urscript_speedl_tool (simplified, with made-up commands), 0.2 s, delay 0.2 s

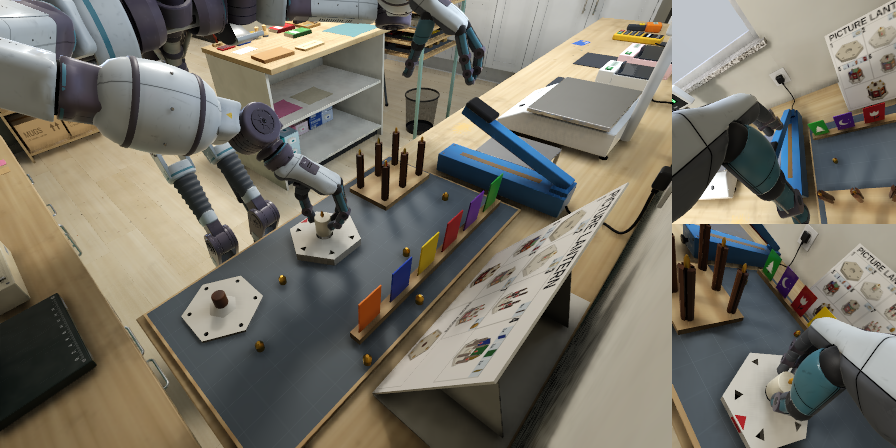R -64 534 635, -1 100 0, 97 1 -26, 30, tips 22 31 153, 30 81 154, 6 82 154. L 214 302 847, 0 100 0, -90 0 44, 119, tips 21 14 152, 30 -130 154, 6 -130 154. Base. Camera 610, -4 66 75, 100 7 0

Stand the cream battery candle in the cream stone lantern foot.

right: speedl(in_tool([-0.011, 0.000, 0.006, 0.00, 0.00, 0.00]), a=5)
right: rq_move(223)
right: set_thumb([0.000, 0.000, 0.000])
right: set_index([0.000, 0.000, 0.000])
right: set_middle([0.000, 0.000, 0.000])
left: speedl(in_tool([0.000, 0.000, 0.000, 0.00, 0.00, 0.00]), a=5)
left: rq_move(0)
left: set_thumb([0.000, 0.000, 0.000])
left: set_index([0.000, 0.000, 0.000])
left: set_middle([0.000, 0.000, 0.000])
set_base([0.000, 0.000, 0.00])
